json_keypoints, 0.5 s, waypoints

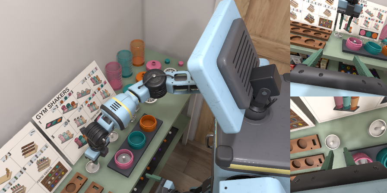R 544 8 79, 12 -4 -99, -30 -95 0, 32. L 329 89 59, 90 -29 -31, -31 -95 0, 96. Base. Camera 228 531 1106, 13 -66 -74, -98 -20 0
{"right": {"points": [529.9, 12.4, 198.5, 551.7, 33.1, 79.4, 536.1, -17.0, 79.4]}, "left": {"points": [220.3, 124.4, 96.8, 311.0, 34.1, 59.6, 346.6, 144.5, 59.3]}, "base": [0.0, 0.0, 0.000]}

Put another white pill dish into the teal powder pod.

{"right": {"points": [554.0, 22.9, 186.0, 576.7, 47.1, 67.8, 571.9, -5.1, 67.8]}, "left": {"points": [220.6, 124.7, 97.5, 311.2, 34.3, 60.3, 346.8, 144.7, 59.6]}, "base": [-0.8, -0.1, 0.000]}
